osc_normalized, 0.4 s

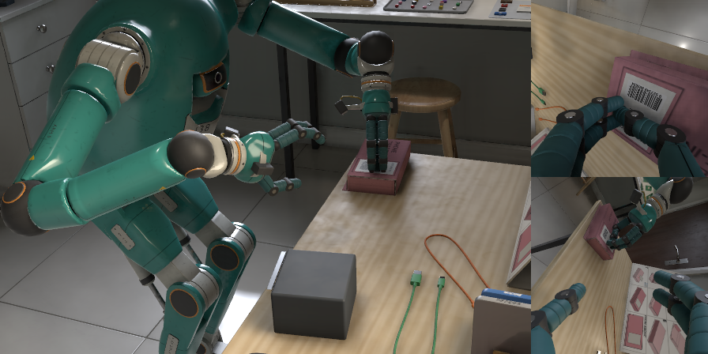R 471 -265 150, 46 81 -37, 36 22 91, 79, tips 0 -48 146, 12 47 147, -12 47 147. L 543 -63 50, 17 -52 -84, -25 80 -55, 0, tips 0 1 143, 12 -3 146, -12 -3 146. Base. Camera 915 -1310 725, -39 79 -47, 91 41 -8

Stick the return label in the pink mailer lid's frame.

[0.000, 0.000, 0.000, 0.000, 0.000, 0.000, -0.25, 0.000, 0.000, 0.000, 0.000, 0.000, 0.000, 0.000, 0.000, 0.000, -0.108, -0.008, 0.000, 0.000, 0.000, 0.000, 1.00, 0.000, 0.000, 0.000, 0.000, 0.000, 0.000, 0.000, 0.000, 0.000, 0.000, 0.000, 0.000]
